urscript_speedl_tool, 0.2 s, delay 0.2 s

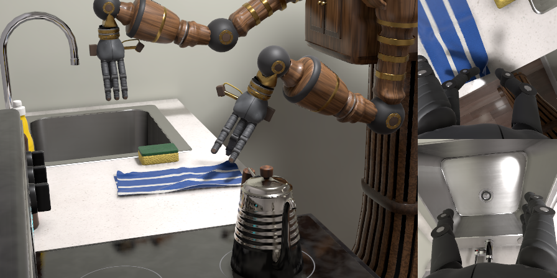R -287 440 1948, 0 100 0, 26 0 -96, 126, tips 0 -75 145, 23 74 147, 0 74 147, -23 74 147. L 43 517 1612, -42 90 8, 28 5 96, 28, tips 0 24 145, 23 -102 130, 0 -22 146, -23 -102 129. Camera 570, -1 29 96, 100 3 0

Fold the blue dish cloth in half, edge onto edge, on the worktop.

speedl(in_tool([0.000, 0.000, 0.000, 0.00, 0.00, 0.00]), a=5) # right
rq_move(0) # right
set_thumb([0.000, 0.000, 0.000]) # right
set_index([0.000, 0.000, 0.000]) # right
set_middle([0.000, 0.000, 0.000]) # right
set_ring([0.000, 0.000, 0.000]) # right
speedl(in_tool([-0.004, -0.021, -0.002, -0.25, -0.14, 1.49]), a=5) # left
rq_move(230) # left
set_thumb([0.000, -0.032, 0.000]) # left
set_index([0.000, -0.001, -0.003]) # left
set_middle([0.000, 0.034, 0.001]) # left
set_ring([0.000, -0.007, 0.002]) # left
